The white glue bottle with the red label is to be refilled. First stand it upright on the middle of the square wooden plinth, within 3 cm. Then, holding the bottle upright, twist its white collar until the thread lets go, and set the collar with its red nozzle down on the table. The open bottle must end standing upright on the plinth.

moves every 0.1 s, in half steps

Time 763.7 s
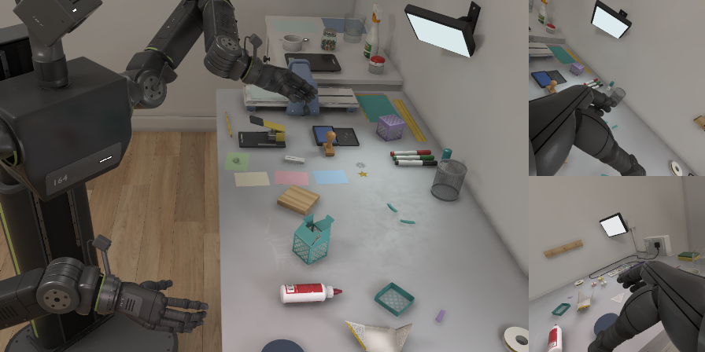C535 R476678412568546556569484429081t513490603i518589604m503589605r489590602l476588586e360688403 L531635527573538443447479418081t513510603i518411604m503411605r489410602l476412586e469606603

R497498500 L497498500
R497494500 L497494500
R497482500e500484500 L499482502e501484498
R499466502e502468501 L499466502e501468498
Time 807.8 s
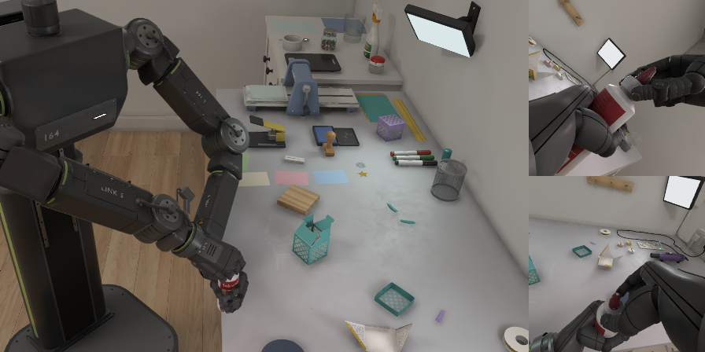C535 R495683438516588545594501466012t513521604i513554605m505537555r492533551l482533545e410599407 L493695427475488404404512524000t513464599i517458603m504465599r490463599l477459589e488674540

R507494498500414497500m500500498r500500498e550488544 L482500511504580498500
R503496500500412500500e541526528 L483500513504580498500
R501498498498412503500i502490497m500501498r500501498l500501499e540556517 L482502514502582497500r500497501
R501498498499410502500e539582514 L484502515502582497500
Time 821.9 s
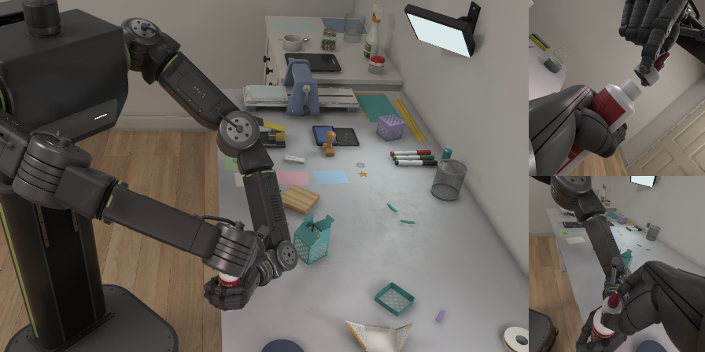C535 R496678437466588534570500571012t513522605i512556605m506538553r492535547l482535543e427619419 L485695435404489474473512596000t513463599i517458603m504465599r490465600l477460590e494657517

hold
hold
R493498502 Li498521488r501502499
hold
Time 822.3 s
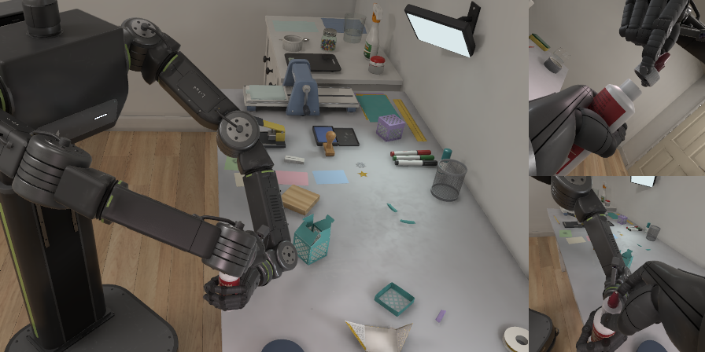C535 R496678438466588534570500571012t513522605i512556605m506538553r492535547l482535543e426619419 L485695435404489474473512596000t513463599i518458603m504465599r490461601l477460590e494657517

Li498520488r501504498
hold
hold
R498490503500506500500 L506496522500486500500t501477489i498519489r500499500
R499484504500512500500 L516494546500472500500t499484494i499515492m500498501r500498501
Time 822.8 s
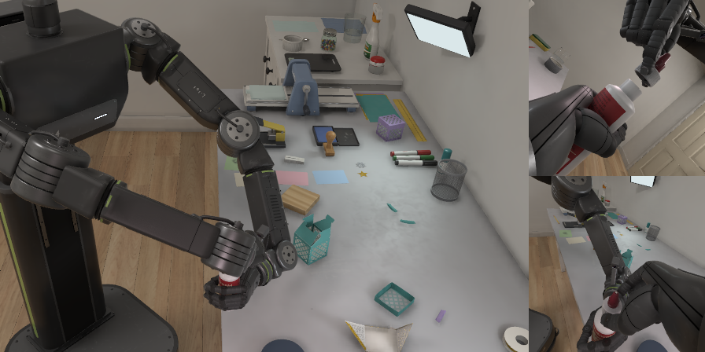C535 R495678437466588534571500571012t513522605i512556605m506538553r492535547l482535543e426618419 L485696435404490473471512595000t513463599i518458602m504465599r490464599l477460590e495656518

R509486512500520500500 L527490575500456500500t497491498i499511495m500496502l503502499
R520494520500526500500e492504491 L536486593500446500500t497494500i499509497m500495503
R531506528500530500500t500514496r499501499 L542484608500438500500t498495500i500508497l502501500
R536516532500534500500 L547484614500434500500t498495499i501508497m500497502r500499501l502500500
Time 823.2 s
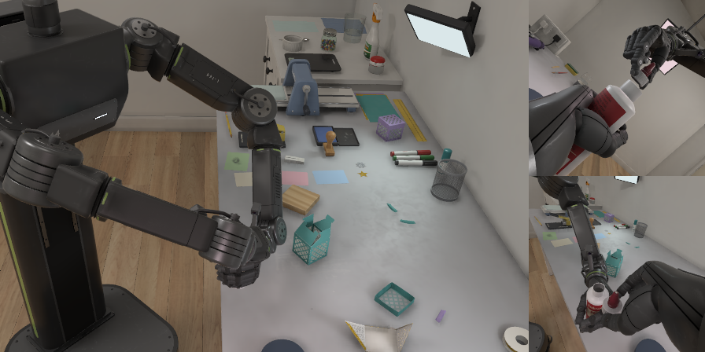C535 R499677440471588538580500560012t513522605i512556605m506538553r492536547l482535543e424616417 L492694448417489445444512582000t512469602i516457603m504461602r490462600l477459590e503653544

R538522533498538499500 L549484618500432500500i501507497m500498501l501499500e491492657
R538526533500540497500 L551484620500430500500t499493499i500504499e479490643
R536528532500540497500 L551486622500430500500t499494499i499503500r499499500l501499500e472486629
R535534531501540498500 L551486622500430500500i499503500e467484612
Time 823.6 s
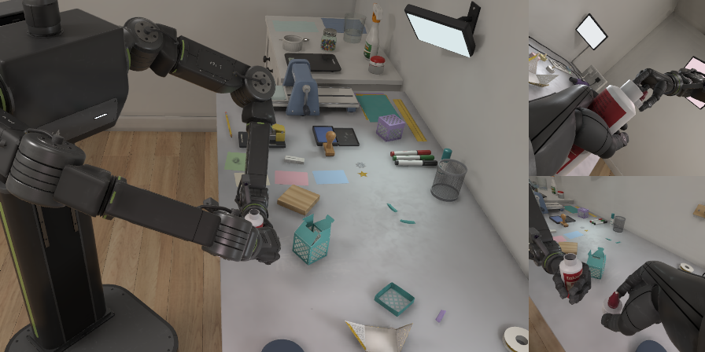C535 R507681446480588543591500541012t512522605i512556605m506538553r491536547l482535543e425617418 L502691468447490416415511552001t512471603i518456604m504459603r490461601l477457591e501651571

R531538528500538500500 L556486623498430499500m500499501l501499500e467480595
R529544524500540500500 L560488624498428499500i500506498e470478577
R525548521498540499500 L565490625498428499500t500494499
R520552517500540497500 L567494624500428500500l500499500
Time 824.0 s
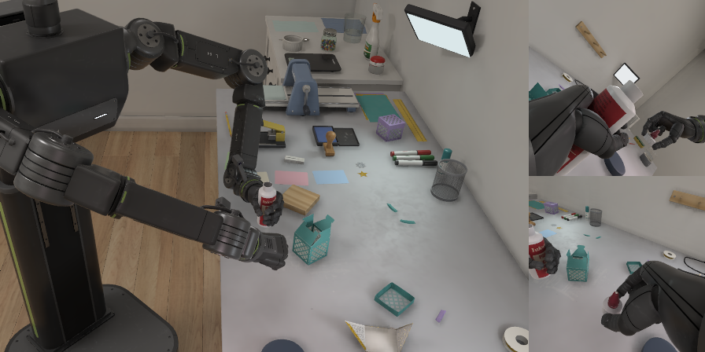C535 R513688451491588547598501519012t512522605i512556605m506538553r491536547l482535543e427618420 L514689490486490401401512513002t512471602i518455605m504458604r489460601l477455591e495646586

R515554516500538497500 L573496623502428504500
R512556514498538499500 L576498623505428506500i499505498
R509558512498540499500 L579500625506428509500
R507558510500540500500 L581506627508428509500
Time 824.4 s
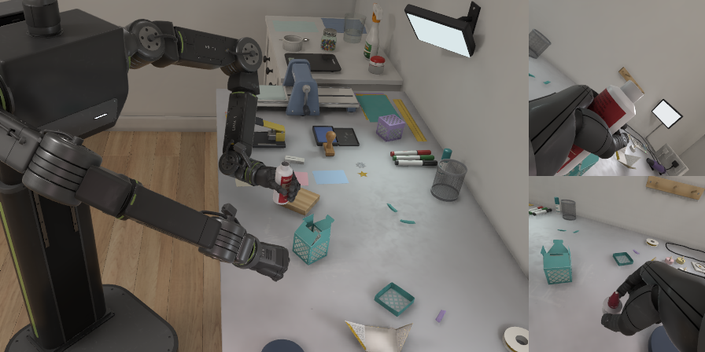C535 R516698453502588547600500496012t512522605i512556605m506538553r491536547l482535543e429620423 L529689512528494404405509471002t512471603i518455604m504458604r489460601l477453591e492641594

R504560508500540500500 L577518624508438509500
R502560507498538499500 L571534619510452510500
R502562507498532499500 L558556603510470510500
R502564507498526499500 L543572584507484510500
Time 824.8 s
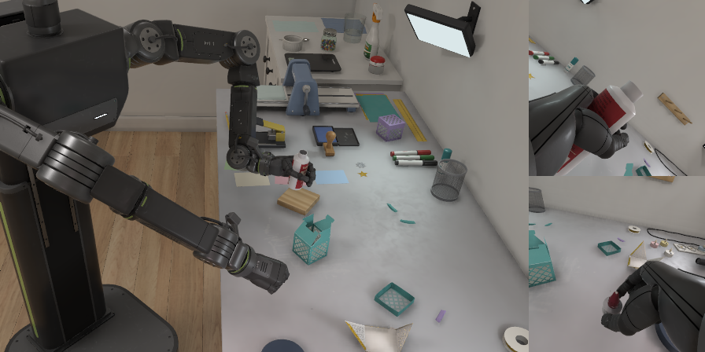C535 R518709455513588546596500474012t512522605i512556605m506538553r491536547l482535543e433623429 L543695533556502417417506445002t512471603i518455604m504458604r489460601l477453591e490639597

R504564505500518500500 L527578557504494508500
R504564505 L516576539
R502558504 L508562523
R500552503 L504548515
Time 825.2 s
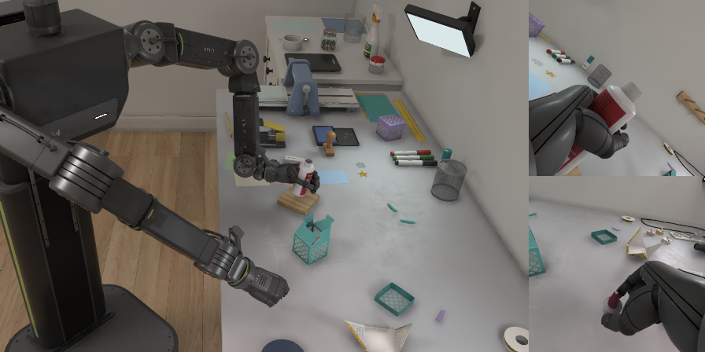C535 R519720456516588545594500466012t512522605i512556605m506538553r491536547l482535543e434633433 L547708541557505418418504443002t512471603i518455604m504458604r489460601l477453591e490645595

R499544502498500499500 L498528509
R497536500 L492516507
R497528500 L487508508e492510504
R496520499 L484504508e490506507
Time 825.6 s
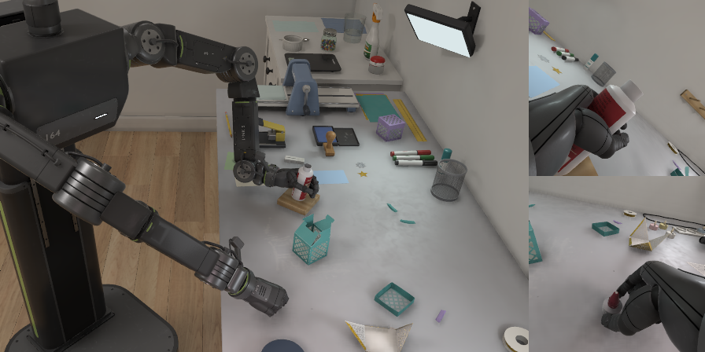C535 R519727456516588545594500466012t512522605i512556605m506538553r491536547l482535543e433641436 L547712543558505418418505443002t512471603i518455604m504458604r489460601l477453591e489648594

R497512500 L485502507
hold
hold
hold
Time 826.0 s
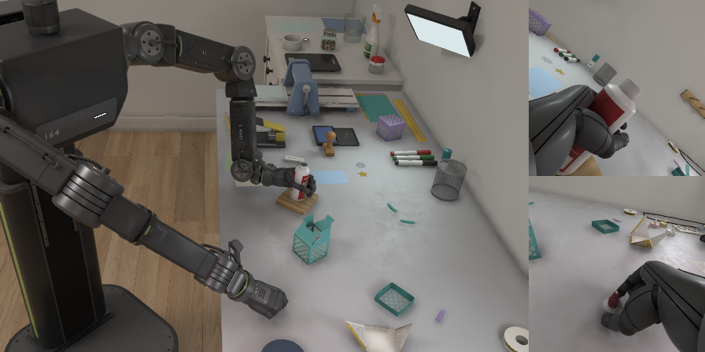C535 R519728456516588545594500466012t513522604i512556605m506538553r491536547l482535543e433643437 L545713544558506418418505443002t512471603i518455604m504458604r489460601l477453591e488648595

L498500499
R498498499 L498498499500500500500
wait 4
L497498500
hold
hold
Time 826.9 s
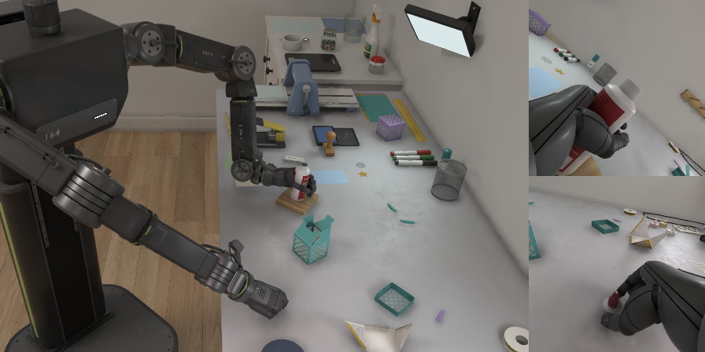C535 R519728455516588545594500466012t513522604i512556605m506538553r491536547l482535543e433643437 L545713544558506418418505443002t512471603i518455604m504458604r489460601l477453591e488648595

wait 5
Rt500508498i501492498 Lt500497500i500502500
Rt500501500i500499500 Lt500499500i500501500l499500500
Rt500499500i500501500 Lt500501500i500499500m500499500r500499500l500499500
Rt500498500i500501500 Li500500499m500498500r500498500l500498500
Rt500498500i500501500 Lt500501500i500499499m500497500r500497500l500498500
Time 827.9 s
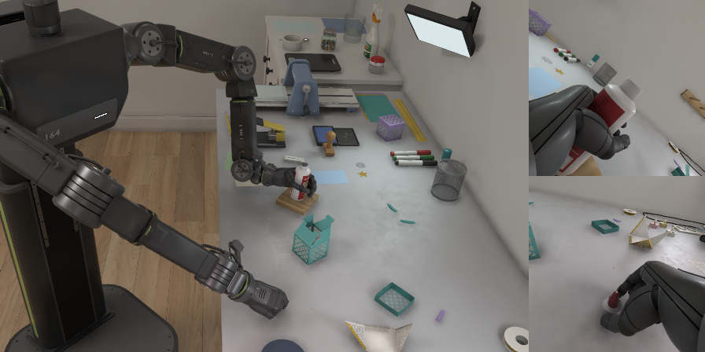C535 R519728455516588545594500466015t513520605i512558605m506538553r491536547l482535543e433643437 L545713544558506418418505443007t512474603i518452605m504457604r489459601l476452591e488648595

Rt500497500i500502500 Lt500502500i500499500m500497500r500497500l500497500
Rt500492500i500508500m500499503r500500501l500499502 Lt500509501i500490501m500487501r500492500l500491500
Rt499486500i500511500m500500505r500498505l500499504 Lt500517501i500482501m500481502r500477501l499485501
Rt499487499m500500505r500499504 Lt501524500i499474499m500478501r500473501l499481501
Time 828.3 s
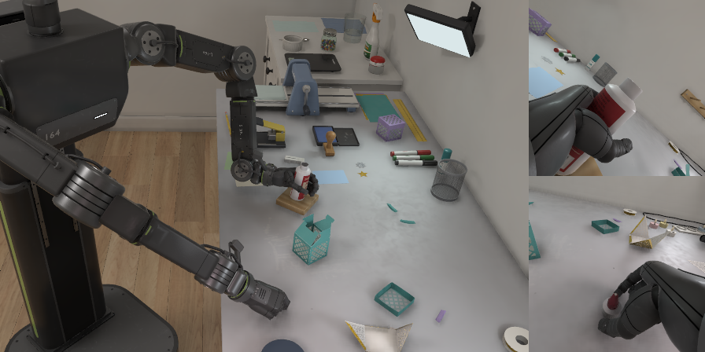C535 R519728455516588545594500466026t513513605i512565605m506537555r491535549l482534545e433643437 L545713544558506418418505443027t512482604i518442605m504444605r489448602l476442592e488648595

Rt499490499m499500505r501498504 Lt501518500i499482499m500482500l499483500
Rt500496499m499499504r501498503l500500501 Lt500509500i500492500r500488500l502491500
Rt500502500m500499504r500499503l500500501 Lt500502500i500500501
Rt500504501r500500503l501499503 Ll501498499
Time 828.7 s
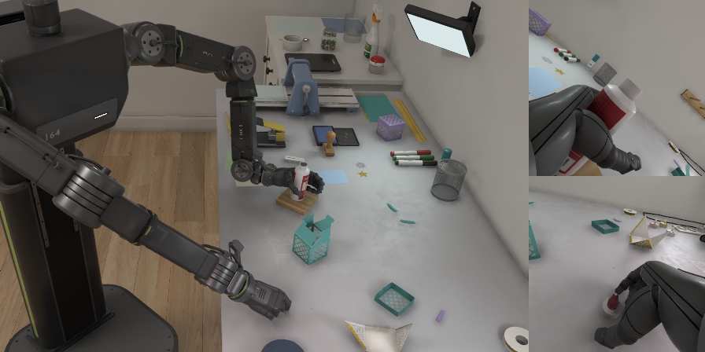C535 R519728455516588545594500466036t512505604i512569605m505537561r492533553l481534547e433643437 L545713544558506418418505443061t513499604i518425605m504427605r489426602l477426592e488648595

Rt500504501 Le484510511
L498498499e473516520
Rt500502500 Le465522524
Rt500502500 L497498500e461524523
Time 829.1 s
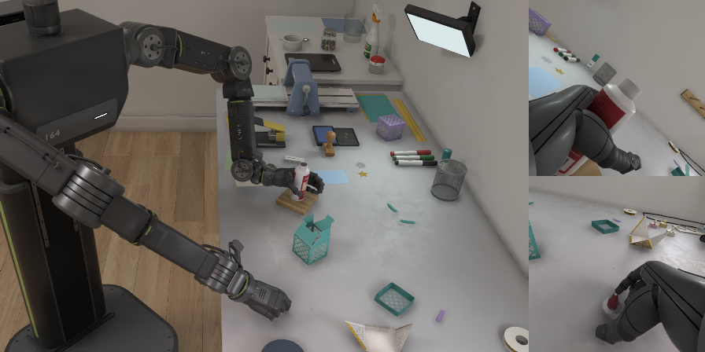C535 R519728455516588545594500466032t513508605i512569605m505536562r492533556l482533550e433643437 L545713543558506418418504443060t513499604i517426606m504426605r489426602l477427592e485650597

Le459526522
L497498500e455528521
Le450530520
Le441538519
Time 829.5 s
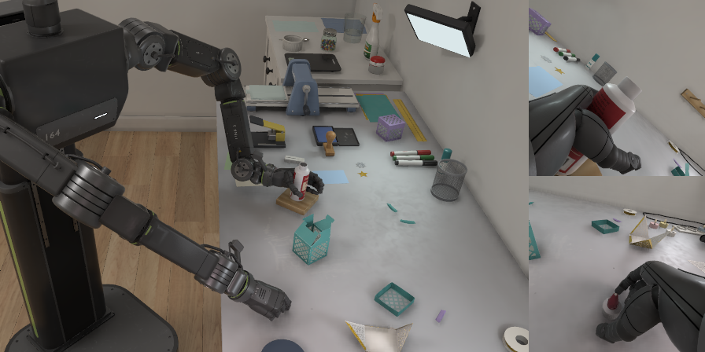C535 R519728455516588545594500466031t513509605i512569605m505536562r492533556l482533550e433643437 L545713543557506418418504443060t513499604i517426606m504426605r489426602l477427592e477654601

Rt500499500 Le434544516
L497498500498500499500e427548511
L499496502e422552505
Le418558497
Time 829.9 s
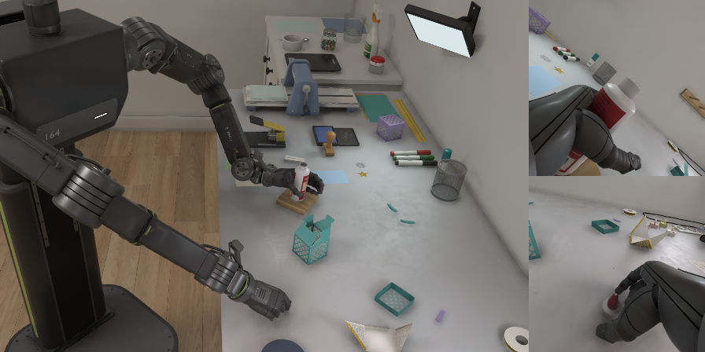C535 R519728455516588545594500466032t513509605i512569605m505536562r492533556l482533550e433643437 L545713543557506418418504443060t513499604i517426606m504426605r489426602l477427592e465662604

Le415560487
Le415562477
Le419562465
Le425560457
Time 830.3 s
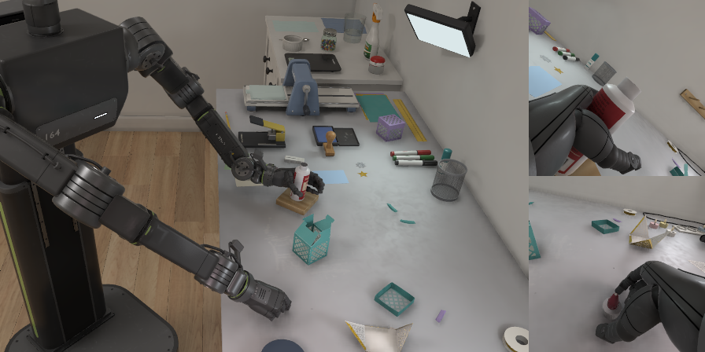C535 R519728455516588545594500466032t513509605i512569605m505536562r492533556l482533550e433643437 L545712543557505418418504443060t513499604i517426606m504426605r489426602l477427592e451672601

Le433556453
Le442550450
R497494500 L494498505e452538457
R497478500 L481498523e461512486
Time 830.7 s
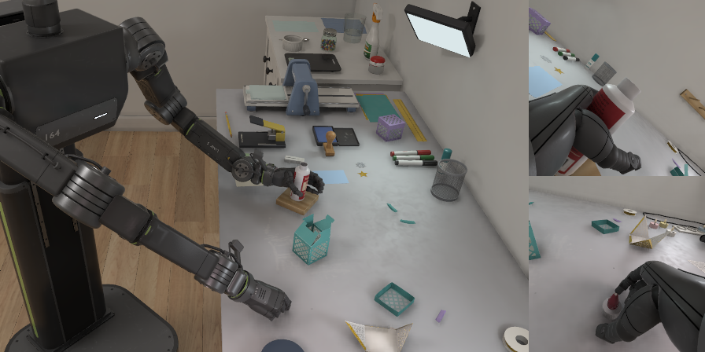C535 R519728455516588545594500466032t513509605i512569605m505536562r492533556l482533550e433643437 L545712544557505418418504443060t513499604i517426606m504426605r489426602l477427592e440681593

R494456501 L464496545e466486519
R483430503 L446488570e460460550
R470410503e499398454 L439472582t500499500e455444564
R455402504e486392445 L440446578t500497500e446440562
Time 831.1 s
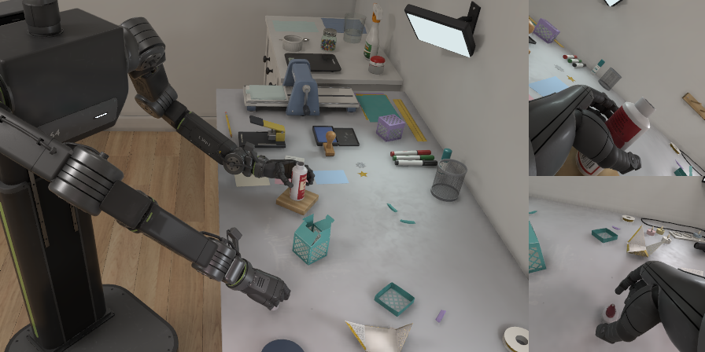C535 R517718456517588544594499466032t513509605i512569605m505536562r492533556l482533550e434631432 L538711554557506418418504443060t513499604i517426606m504426605r489426602l477427592e432676599

R445404504e472402440 L450424565e442444552
R443418503e466420445 L463416547t500497500e448450541
R450434503e468438456 L473424533
R468458503e477466471 L486450519
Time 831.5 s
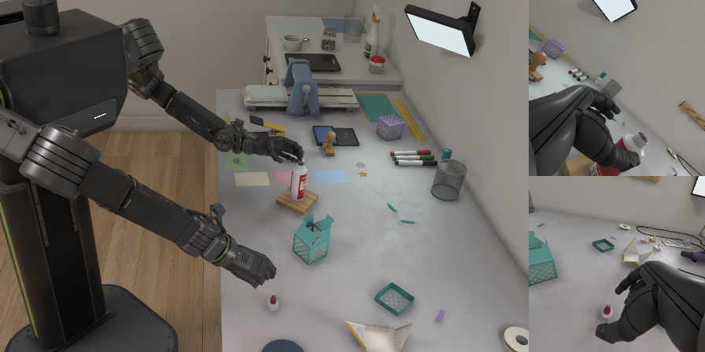C535 R508704456517588544594499466032t513509605i512569605m505536562r492533556l482533550e428616422 L531698564557506418418504443057t513496604i517426606m504426605r489426602l477427592e423667607

R483480503 L493476510
hold
hold
hold
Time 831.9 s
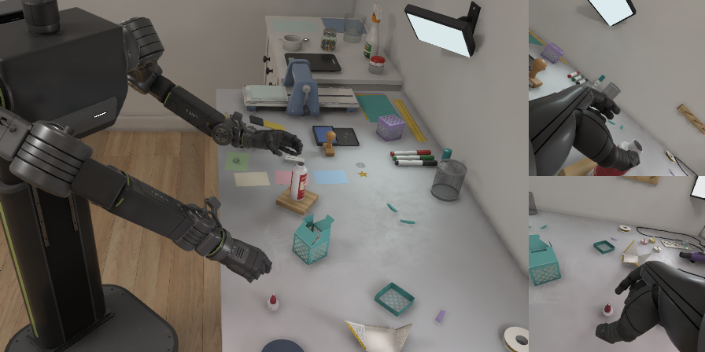C535 R507702457516588545594500466032t513509605i512569605m505536562r492533556l482533550e427614420 L530695565557505418418504443057t513495604i517426606m504426605r489426602l477427592e422665608

hold
hold
R497498498
R498498496 L497500498
hold
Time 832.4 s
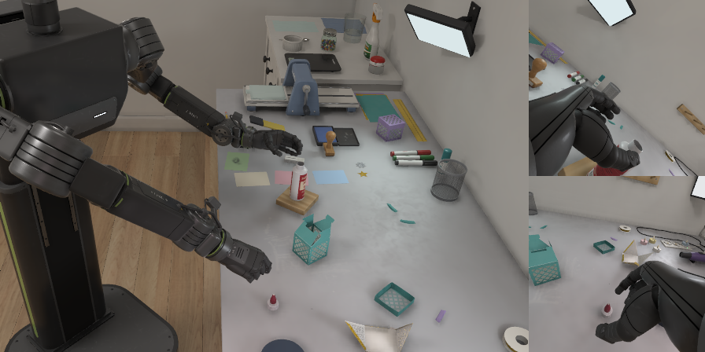C535 R507701456516588545594500466032t513509605i512569605m505536562r492533556l482533550e427614420 L530695565557505418418504443057t513495604i517426606m504426605r489426602l477427592e422665608

R498498499
hold
hold
hold
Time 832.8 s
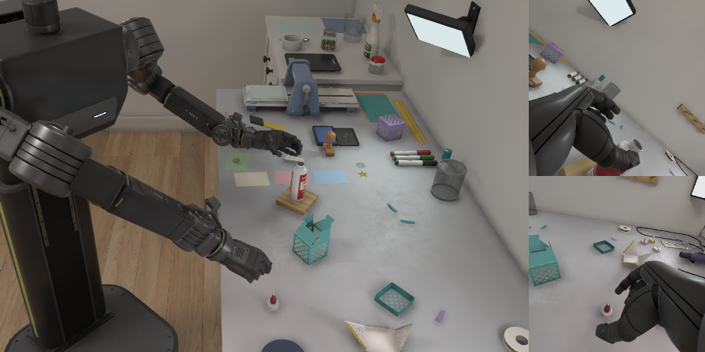C535 R507701456516588545594500466032t513509605i512569605m505536562r492533556l482533550e427614420 L530696565557505418418504443057t513495604i517426606m504426605r489426602l477427592e422665608

hold
hold
hold
hold
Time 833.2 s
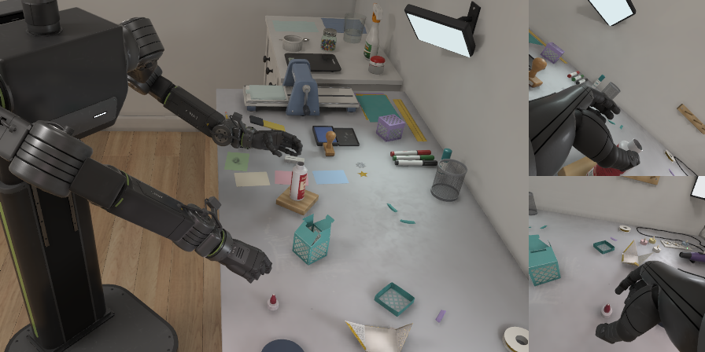C535 R507701456516588545594500466032t513509605i512569605m505536562r492533556l482533550e427614420 L530696565557505418418504443057t513495604i517426606m504426605r489426602l477427592e422665608

done
